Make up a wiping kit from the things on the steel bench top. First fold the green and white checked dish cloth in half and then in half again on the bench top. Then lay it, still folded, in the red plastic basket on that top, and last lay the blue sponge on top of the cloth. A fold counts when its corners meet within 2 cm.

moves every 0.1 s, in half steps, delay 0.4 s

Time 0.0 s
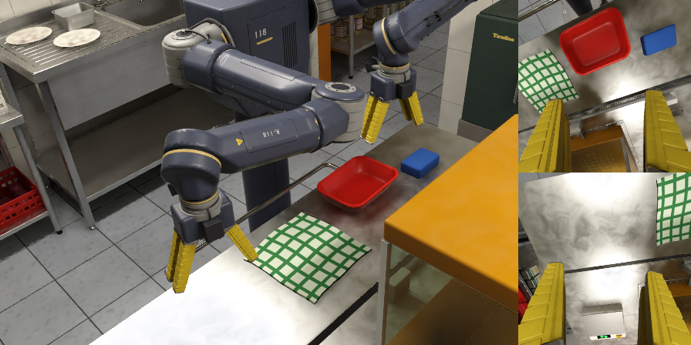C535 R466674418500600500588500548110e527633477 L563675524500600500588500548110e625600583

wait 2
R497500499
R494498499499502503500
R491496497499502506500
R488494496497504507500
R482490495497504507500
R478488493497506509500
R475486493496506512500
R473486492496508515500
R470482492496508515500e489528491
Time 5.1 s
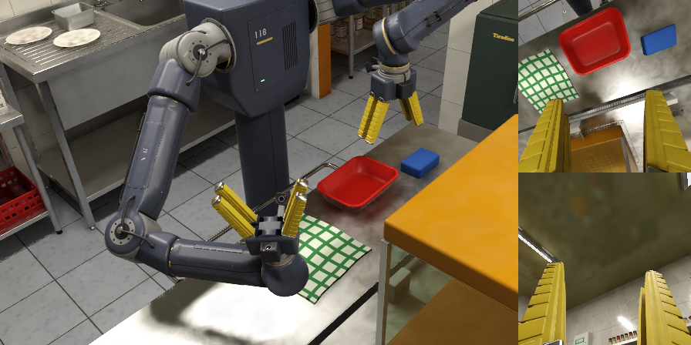C535 R490638429494401487401504516110e413694467 L563675524500600500588500548110e625600583

R502544601432498521500e474448487
R497554594433494519500e478452489
R494562589436490520500e482454488
R491568582438486519500e488458489
R488572574440480519500e496462488
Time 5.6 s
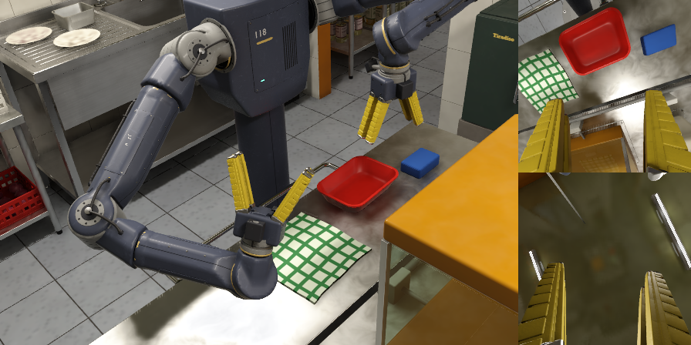C535 R495646460528415545406486532110e399676463 L563675524500600500588500548110e625600583

R489574566444476521500e503468486
R491574557445474523500e511472485
R494574551445474526500e517476483
R497572541447474529500e524478481
R500570532448474531500e530480480
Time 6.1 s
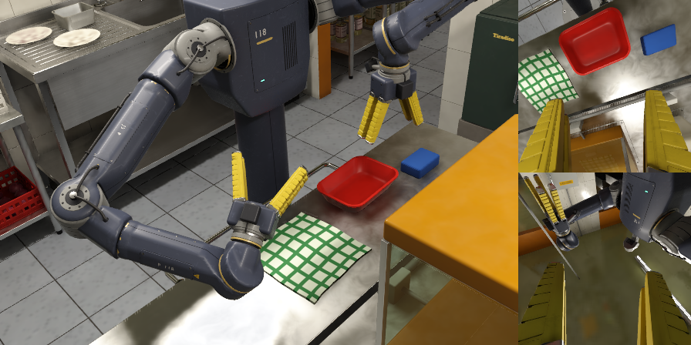C535 R493663482532455583405485528110e396666460 L563675524500600500588500548110e625600583

R505568521448478531500e536480478
R507564510447482529500e534478479
R507558500449486528500e534478479
R509554492449488525500e534476482
R510550483450492522500e534476482
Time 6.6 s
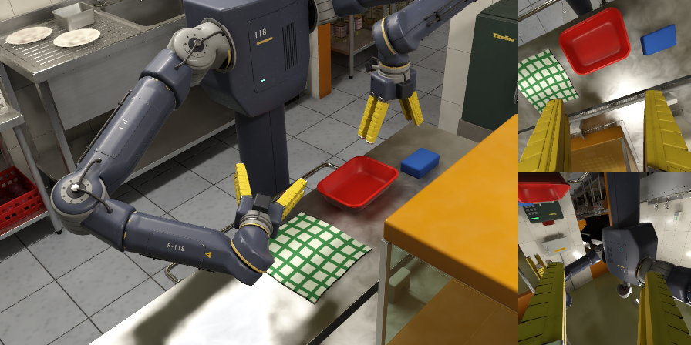C535 R492683493516503599406470516110e402661455 L563675524500600500588500548110e625600583

R510546476452496521500e530474484
R512540468452498519500e529472485
R513536462453500516500e529472485
R516528460453502513500e527472486
R516524457455504512500e524472489
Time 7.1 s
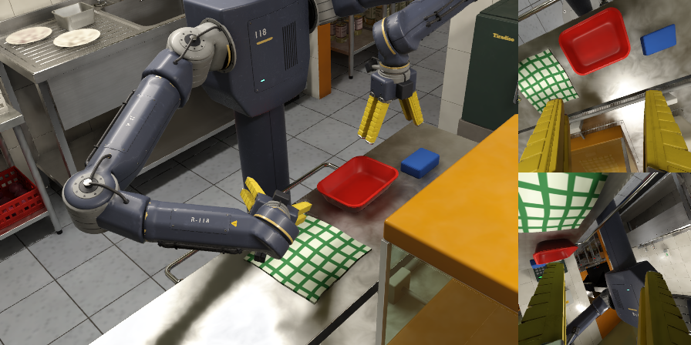C535 R494697492500547588413457523110e410655450 L563675524500600500588500548110e625600583

R517518454458504510500e524472489
R516512453460504506500e520474491
R517508451462504505500e519474492
R519504453463506503500e519474492
R520500455465506502500e517474493
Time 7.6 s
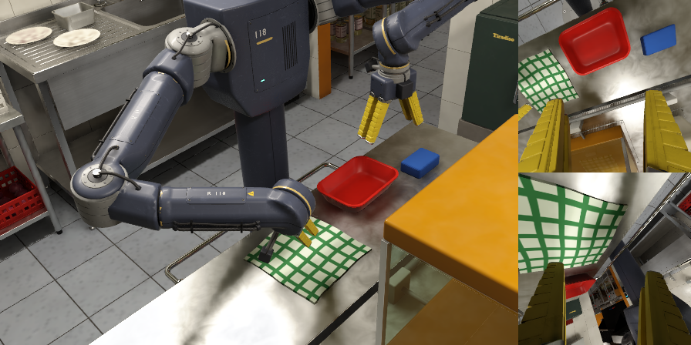C535 R498706481493578563420458542110e417648447 L563675524500600500588500548110e625600583

R518496459468506500500e514476495
R516496460470506499500e512478496
R517494461473506499500e512480496
R515492465477506499500e512482496
R513490469479504498500e508482497
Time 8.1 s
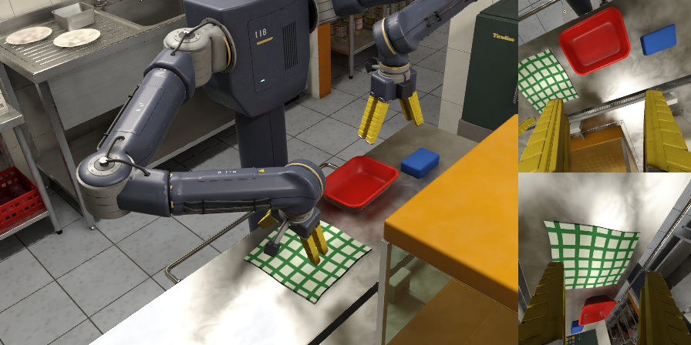C535 R502707469492593535423472558110e422642445 L563675524500600500588500548110e625600583

R511492473482504498500e508484497
R513490476483504497500
R511492480486504497500
R507494483489502498500
R504496488492502498500
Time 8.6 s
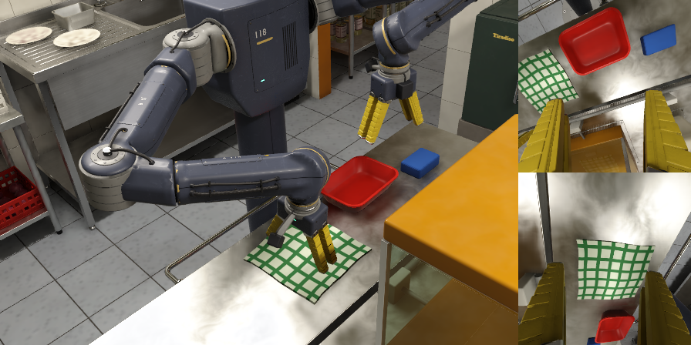C535 R506705460494598516426485565110e424638444 L563675524500600500588500548110e625600583

R504496492
R502498496497500499500
hold
hold
R500502500500500500495 L494512487500484500495
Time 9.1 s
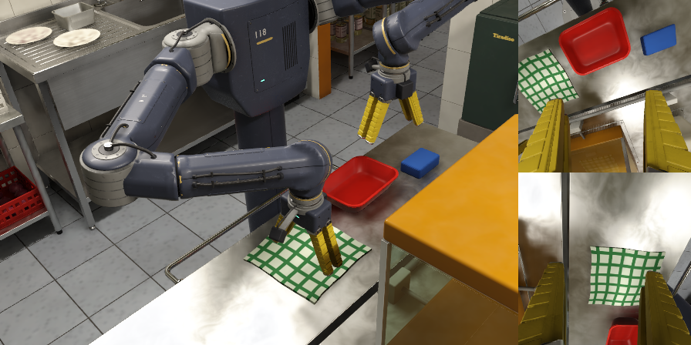C535 R508703455496600505428494569110e425635444 L563675524500600500588500548110e625600583

R503506501500500500490 L489524476500468500490
R504510499 L484530470502460499500
R504510499500500500485 L485530471502460499485
R502510499 L484530470500460500500
R502510499500500500489 L484530470501460502494
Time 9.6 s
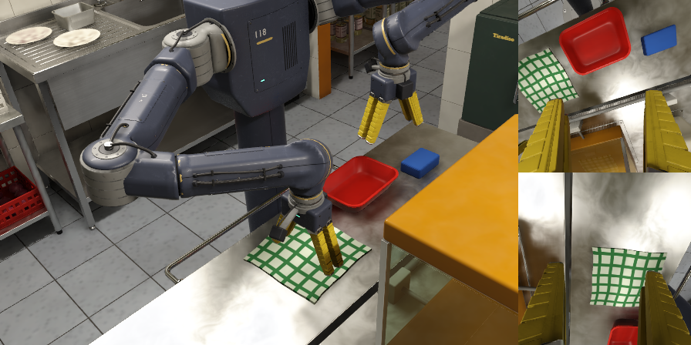C535 R508703455497600504428495569110e425636444 L562677523500600500584500554110e624603580

R504508499 L484530470500460500500
R504508499500500500494 L485530471500462500494
R503510498 L485530471500462500500
R502510499500500500494 L485528471500460500494
R503508501 L484528470502460499500
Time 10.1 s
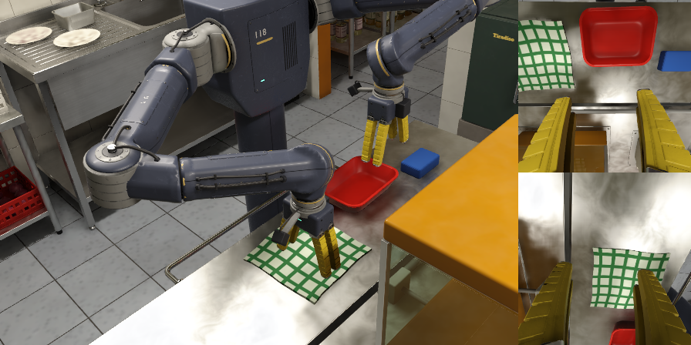C535 R509706455496600504428495569090e426637444 L559684516500600502562499579090e621608573

R503508501498500501494 L484530470502462499494
R504510499 L484530470500462500500
R504510499500500500494 L485530471500460500494
R503508501 L485528471500460500500
R502508499500500500494 L485528471500462500494
